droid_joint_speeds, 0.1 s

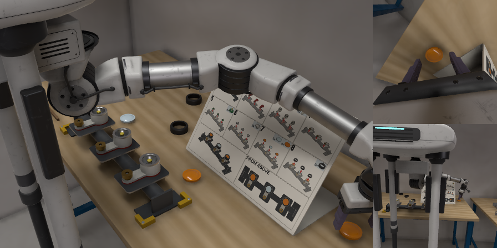R joints 25 95 106 61 85 87 38, 650 -490 47, 10 17 -98, -85 53 0, 70. Torso joints 683. Base. Camera -18 -770 711, 50 68 -54, 80 -59 -1

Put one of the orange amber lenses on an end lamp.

[-0.08, -0.04, 0.03, 0.03, 0.04, -0.06, 0.04, 0.36, 0.000, 0.000, 0.000, 0.00]
